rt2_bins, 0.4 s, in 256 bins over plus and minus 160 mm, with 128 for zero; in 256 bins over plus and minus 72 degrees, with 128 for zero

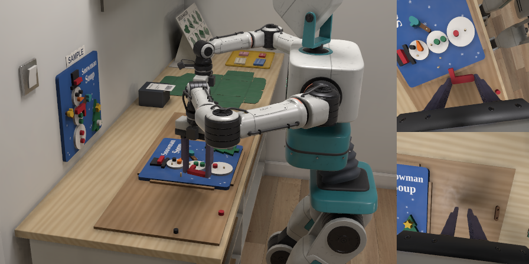R 464 -314 876, 0 1 -100, -7 -100 -1, 27. L 400 161 880, 0 1 -100, -96 28 1, 66. Base. Camera 132 1714 1701, 15 -90 -40, -98 -17 1

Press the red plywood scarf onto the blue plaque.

0 118 49 124 128 129 136 202 148 79 128 127 128 66 129 128 128 128
